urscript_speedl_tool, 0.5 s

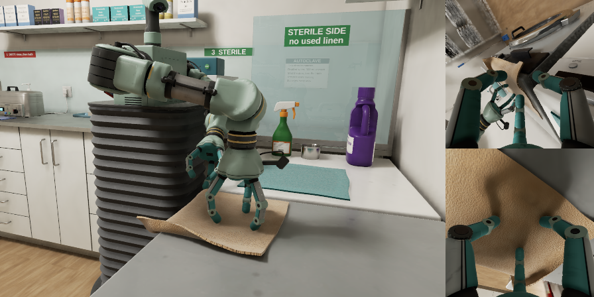R 41 275 609, 0 100 0, -37 0 -93, 76, tips 0 -46 146, 39 23 146, -40 23 146. L -49 269 850, -17 59 -79, 12 81 57, 51, tips 0 33 147, 29 -16 146, -29 -16 146. Camera 1142, 0 21 98, 100 -2 0

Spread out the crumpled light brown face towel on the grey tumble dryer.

speedl(in_tool([0.021, -0.014, -0.001, 0.00, 0.00, -0.08]), a=5) # right
rq_move(118) # right
set_thumb([0.000, -0.001, 0.002]) # right
set_index([0.002, -0.002, 0.001]) # right
set_middle([0.001, 0.001, 0.002]) # right
speedl(in_tool([-0.001, 0.002, 0.000, 0.00, 0.00, 0.00]), a=5) # left
rq_move(164) # left
set_thumb([0.000, 0.000, 0.000]) # left
set_index([0.000, 0.000, 0.000]) # left
set_middle([0.000, 0.000, 0.000]) # left
